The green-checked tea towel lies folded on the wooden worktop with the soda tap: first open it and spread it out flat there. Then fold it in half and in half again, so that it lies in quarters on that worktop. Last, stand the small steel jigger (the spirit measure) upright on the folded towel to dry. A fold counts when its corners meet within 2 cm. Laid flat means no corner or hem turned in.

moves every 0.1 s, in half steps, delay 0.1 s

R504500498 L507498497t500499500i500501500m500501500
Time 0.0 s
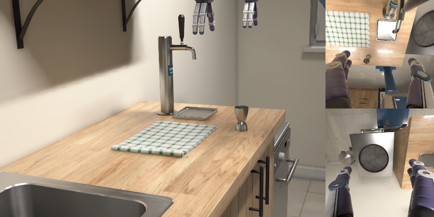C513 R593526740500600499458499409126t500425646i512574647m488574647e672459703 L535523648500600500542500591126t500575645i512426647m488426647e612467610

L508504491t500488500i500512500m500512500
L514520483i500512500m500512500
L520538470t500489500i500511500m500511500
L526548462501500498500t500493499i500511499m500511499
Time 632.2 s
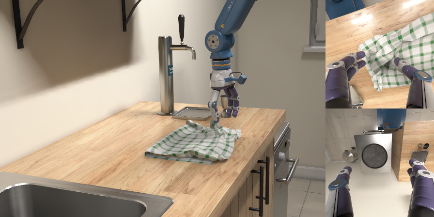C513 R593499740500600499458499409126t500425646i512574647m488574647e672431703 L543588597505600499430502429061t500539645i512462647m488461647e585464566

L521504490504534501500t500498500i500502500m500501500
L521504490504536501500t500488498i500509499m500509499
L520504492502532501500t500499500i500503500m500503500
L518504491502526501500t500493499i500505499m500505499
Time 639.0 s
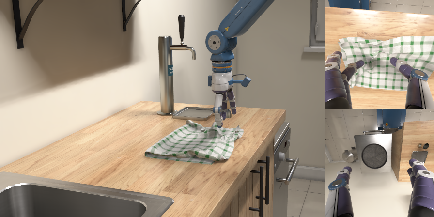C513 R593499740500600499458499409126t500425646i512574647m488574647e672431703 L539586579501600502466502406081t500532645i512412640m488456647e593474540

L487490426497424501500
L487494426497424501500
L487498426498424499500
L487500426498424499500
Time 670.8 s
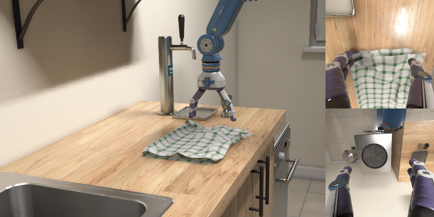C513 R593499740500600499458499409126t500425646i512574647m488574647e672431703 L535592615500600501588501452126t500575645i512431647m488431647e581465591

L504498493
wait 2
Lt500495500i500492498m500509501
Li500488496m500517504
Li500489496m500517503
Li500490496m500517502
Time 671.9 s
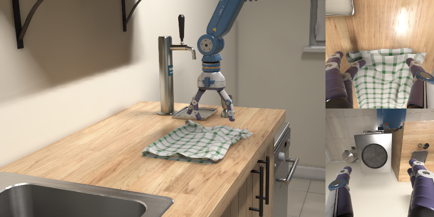C513 R593499740500600499458499409126t500425646i512574647m488574647e672431703 L535592615500600501588501452116t500570645i512413640m488462650e581465591

Lm500515498
Lm500513498
Lm500512499
Lm500511499
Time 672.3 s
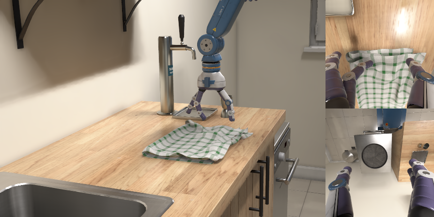C513 R593499740500600499458499409126t500425646i512574647m488574647e672431703 L535592615500600501588501452108t500570645i512411639m488479648e581465591

L503498495m500508499
L497502501499498502500
L490506508t500501500
L484510513501498503500
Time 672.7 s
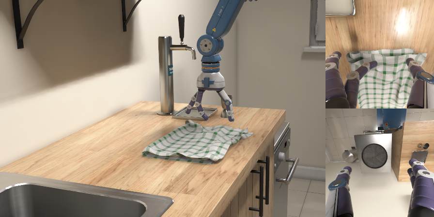C513 R593499740500600499458499409126t500425646i512574647m488574647e672431703 L534592616499600501588501452104t500570645i512411639m488488647e581466592

L483512515502496504500t500501500
L486514510t500501500
L492514504501498503500
L498514499
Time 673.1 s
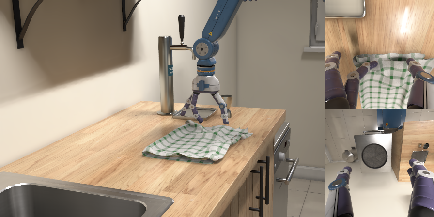C513 R593499740500600499458499409126t500425646i512574647m488574647e672431703 L530595619498600502589503454105t500572645i512411639m488488647e579469596

L502514497
L503514495
L503512492
L503508492
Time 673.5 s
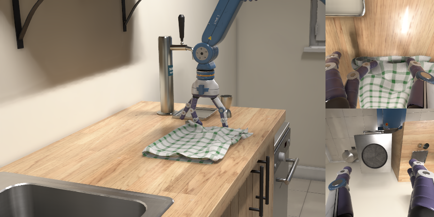C513 R593499740500600499458499409126t500425646i512574647m488574647e672431703 L530599619498600502589503454105t500572645i512411639m488488647e578472598

L503504492
hold
hold
hold
L503502495498500499500
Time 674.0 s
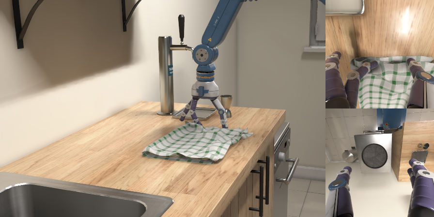C513 R594499740500600499458499409126t500425646i512574647m488574647e672431703 L530600619497600502589503454105t500572645i512411639m488489647e578473598

L504502498497502498500
hold
hold
hold
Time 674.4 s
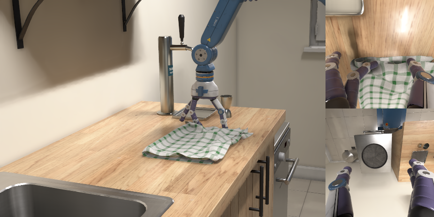C513 R593499740500600499458499409126t500425646i512574647m488574647e672431703 L530600620498600501588502453105t500572645i512411639m488489646e578473599

Lm500491500
Lm500490501
L503500495500500500500m500489501
L503500495m500487502
Lm500487502
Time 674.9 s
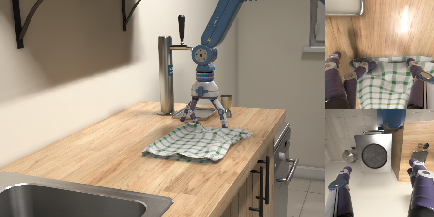C513 R593499740500600499458499409126t500425646i512574647m488574647e672431703 L530600619499600501588502453108t500572645i512411639m488484646e578473599

Lm500487502
Lm500487501
Lm500487501
Lm500486501
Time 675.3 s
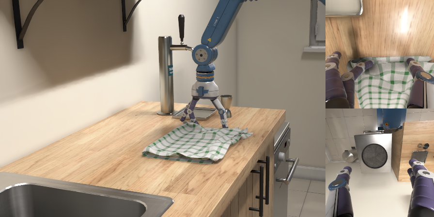C513 R594499740500600499458499409126t500425646i512574647m488574647e672431703 L530600619499600501588502453111t500571645i512411639m488476646e578473599

Lt500499500m500486501
Lm500486500
hold
hold
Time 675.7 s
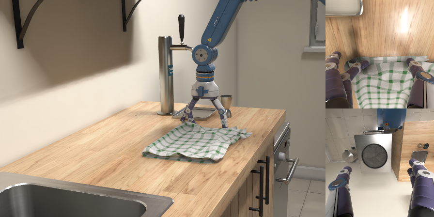C513 R594499740500600499458499409126t500425646i512574647m488574647e672431703 L530600619499600501588502453116t500571645i512411639m488465646e578473599

hold
hold
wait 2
L502502494501500503500
L503502495501500506500
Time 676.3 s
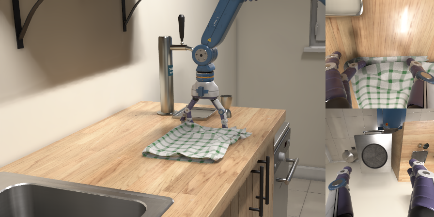C513 R594499740500600499458499409126t500425646i512574647m488574647e672431703 L530600619499600501588502453118t500571645i512411639m488460646e578473599

hold
hold
L502504494502500501500
hold
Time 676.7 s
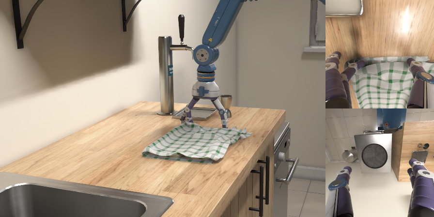C513 R594499740500600499458499409126t500425646i512574647m488574647e672431703 L530600619497600501588503453120t500572645i512411639m488458646e578473598

hold
Lm500491501
L503502495
Lm500492500
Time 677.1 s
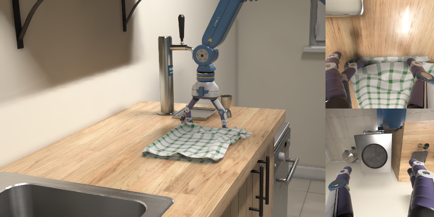C513 R594499740500600499458499409126t500425646i512574647m488574647e672431703 L530600619497600502588503453121t500572645i512411639m488457646e578473598

hold
hold
hold
hold
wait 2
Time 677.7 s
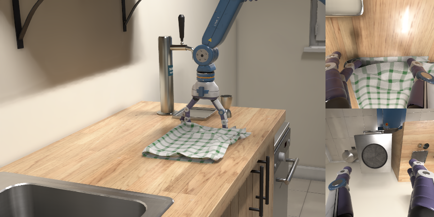C513 R594499740500600499458499409126t500425646i512574647m488574647e672431703 L530600620497600502588503453125t500572645i512411639m488450646e578473598

L505502496487500508500
L507504497477500513500
L507504500473500515500
L504502501474500517500
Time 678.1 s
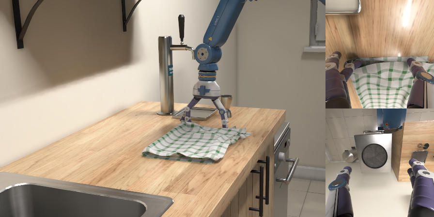C513 R593499740500600499458499409126t500425646i512574647m488574647e672431703 L530600619492599491588503453125t500572645i512411639m488450646e579473603

L504502498485500512500
L503502495494500506500
hold
hold
